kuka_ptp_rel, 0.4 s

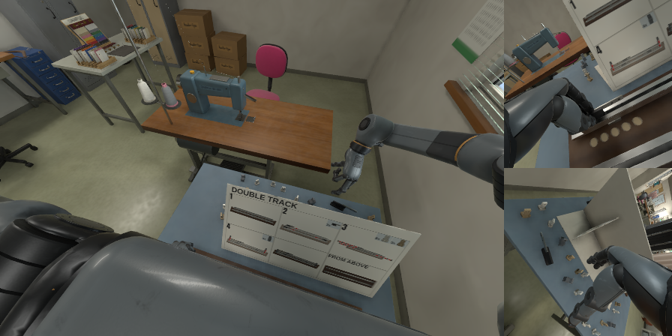R joints 81 46 -115 55 -41 83 -11, 560 -195 172, 11 38 -92, -97 -17 -18, 96, tips 17 -13 122, 29 106 123, 6 107 125, -13 40 67. L joints 10 89 -113 124 -73 -59 152, 145 255 61, 8 -16 -98, -100 -2 -7, 0, tips 16 -37 123, 24 -53 125, 6 -54 124, -14 -43 56. Torso joints 733. Base. Camera 120 21 738, 56 17 -81, 29 -96 0

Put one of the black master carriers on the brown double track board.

R: PTP_REL {A1 -1.81, A2 0.32, A3 -10.68, A4 -6.54, A5 15.83, A6 0.35, A7 22.52}
L: PTP_REL {A1 0.02, A2 0.12, A3 -0.02, A4 0.10, A5 -0.05, A6 0.03, A7 0.01}
L: GRIP(0.0)
L: SET_thumb({thumb_x 1.6, thumb_y 0.1, thumb_z -0.9})
